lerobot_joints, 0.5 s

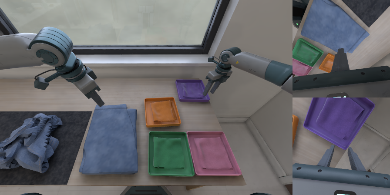R joints 78 50 -86 81 -96 83 9, 671 -403 85, 0 2 -100, 36 -93 -2, 50. L joints 96 52 -84 138 94 -87 42, 449 191 258, 13 -12 -98, 69 72 0, 0. Torso joints 733. Base. Head 0 49. Camera 134 -1 655, 66 0 -75, 0 -100 0
{"right_j1.pos": 78.0, "right_j2.pos": 50.3, "right_j3.pos": -86.0, "right_j4.pos": 80.6, "right_j5.pos": -95.9, "right_j6.pos": 83.0, "right_j7.pos": 9.2, "right_grip.pos": 39, "left_j1.pos": 95.8, "left_j2.pos": 51.8, "left_j3.pos": -83.5, "left_j4.pos": 137.5, "left_j5.pos": 93.6, "left_j6.pos": -87.1, "left_j7.pos": 42.5, "left_grip.pos": 0, "t1.pos": 732.6, "forward.pos": 0.0, "left.pos": 0.0, "turn_left.pos": 0.0, "pan.pos": 0.0, "tilt.pos": 48.8}

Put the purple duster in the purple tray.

{"right_j1.pos": 75.5, "right_j2.pos": 44.6, "right_j3.pos": -83.9, "right_j4.pos": 68.4, "right_j5.pos": -93.8, "right_j6.pos": 80.2, "right_j7.pos": 22.9, "right_grip.pos": 39, "left_j1.pos": 95.8, "left_j2.pos": 51.8, "left_j3.pos": -83.5, "left_j4.pos": 137.6, "left_j5.pos": 93.6, "left_j6.pos": -87.1, "left_j7.pos": 42.5, "left_grip.pos": 0, "t1.pos": 732.6, "forward.pos": 0.0, "left.pos": 0.0, "turn_left.pos": 0.0, "pan.pos": 0.0, "tilt.pos": 48.8}
